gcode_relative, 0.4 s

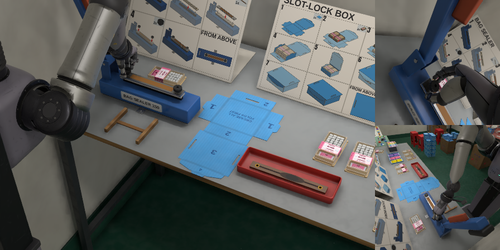R 542 11 96, 0 -1 -100, 96 27 0, 34, tips 12 16 104, 20 62 105, 5 63 105, -8 34 55. Camera -685 -938 1239, 64 38 -67, 49 -87 -3

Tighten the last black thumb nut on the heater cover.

G91 G1 X0.5 Y-1.1 Z2.2 A0.0 B0.0 C36.3 S34.6
